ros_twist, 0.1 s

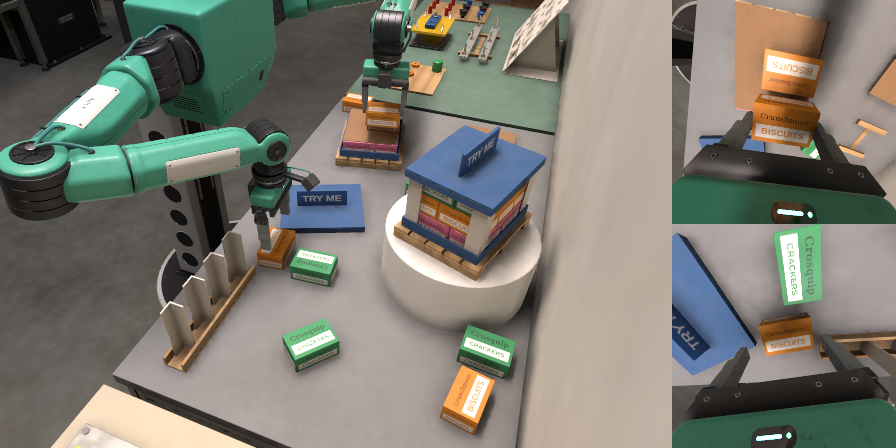R 394 -345 80, 1 0 -100, 13 -99 0, 106. L 486 89 160, 0 0 -100, 97 23 0, 84. Base. Camera 813 -1029 778, -29 70 -66, 92 38 0

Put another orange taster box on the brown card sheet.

right_twist: {linear: {x: 0.003, y: -0.007, z: -0.044}, angular: {x: 0.00, y: 0.00, z: 0.00}}
right_gripper: {position: 0.106}
left_twist: {linear: {x: 0.002, y: 0.008, z: -0.020}, angular: {x: -0.03, y: -0.01, z: 0.00}}
left_gripper: {position: 0.076}
cmd_vel: {linear: {x: 0.000, y: 0.000}, angular: {z: 0.00}}
